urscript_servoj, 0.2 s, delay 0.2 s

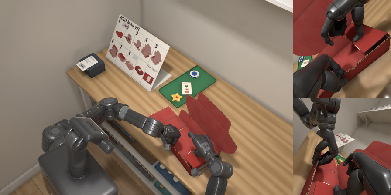R joints 54 40 -26 98 100 -63 -40, 546 -125 905, 18 51 -84, 29 79 55, 41, tips 16 9 117, 15 86 118, 6 44 75, -10 40 66, -22 39 60. L joints 79 12 -66 106 41 -99 62, 494 -43 856, -4 1 -100, -97 25 4, 0, tips 16 -37 124, 22 -50 126, 4 -50 125, -13 -48 122, -27 -49 109. Torso joints 179. Base. Camera -24 -469 2045, 41 48 -78, 75 -66 -1
servoj([0.9355, 0.7024, -0.4621, 1.7032, 1.7470, -1.1002, -0.6995]) # right
rq_move(147) # right
set_thumb([0.016, 0.009, 0.117]) # right
set_index([0.015, 0.086, 0.118]) # right
set_middle([0.006, 0.044, 0.075]) # right
set_ring([-0.010, 0.040, 0.066]) # right
set_little([-0.022, 0.039, 0.060]) # right
servoj([1.3772, 0.2130, -1.1516, 1.8491, 0.7160, -1.7312, 1.0885]) # left
rq_move(255) # left
set_thumb([0.016, -0.037, 0.124]) # left
set_index([0.022, -0.050, 0.126]) # left
set_middle([0.004, -0.050, 0.125]) # left
set_ring([-0.013, -0.048, 0.122]) # left
set_little([-0.027, -0.049, 0.109]) # left
set_torso([0.179])
set_base([0.000, 0.000, 0.0000])

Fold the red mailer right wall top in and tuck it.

servoj([0.9291, 0.7022, -0.4583, 1.7013, 1.7505, -1.0978, -0.7074]) # right
rq_move(130) # right
set_thumb([0.015, 0.003, 0.117]) # right
set_ring([-0.010, 0.040, 0.067]) # right
set_little([-0.021, 0.039, 0.060]) # right
servoj([1.3759, 0.2129, -1.1530, 1.8466, 0.7154, -1.7284, 1.0871]) # left
rq_move(253) # left
set_thumb([0.016, -0.059, 0.116]) # left
set_index([0.020, -0.041, 0.123]) # left
set_middle([0.005, -0.046, 0.123]) # left
set_ring([-0.012, -0.047, 0.121]) # left
set_base([0.000, 0.000, -0.0004])
